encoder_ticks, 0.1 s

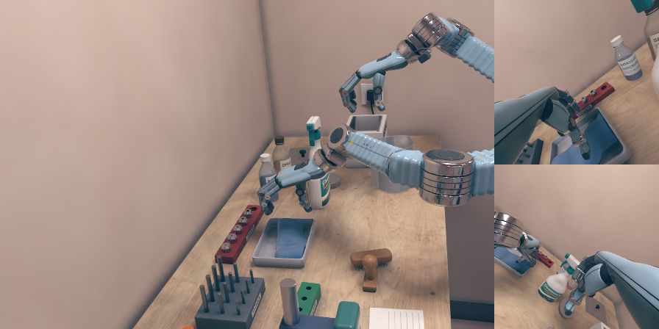R joints 122 61 -67 111 78 -92 77, 537 -42 300, 0 0 -100, 100 0 0, 58, tips 16 52 128, 25 126 127, 7 126 127, -11 127 123, -27 130 106. L joints 92 59 -74 87 55 -62 62, 724 162 93, 0 1 -100, -100 -6 0, 84, tips 16 -39 127, 25 -140 127, 6 -139 127, -11 -140 123, -28 -144 106. Torso joints 310. Camera 382 1293 714, 34 -86 -38, -94 -31 -13
3433,2744,1285,3309,2936,1001,2919,58,16,52,128,25,126,127,7,126,127,-11,127,123,-27,130,106,3098,2720,1208,3040,2670,1343,2758,84,16,-39,127,25,-140,127,6,-139,127,-11,-140,123,-28,-144,106,310

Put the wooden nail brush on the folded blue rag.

3434,2744,1285,3309,2936,1000,2920,58,17,51,128,25,126,127,7,126,127,-11,127,123,-27,130,107,3111,2773,1212,3139,2666,1261,2797,108,16,-25,127,25,-152,127,6,-155,127,-11,-151,123,-28,-154,104,310
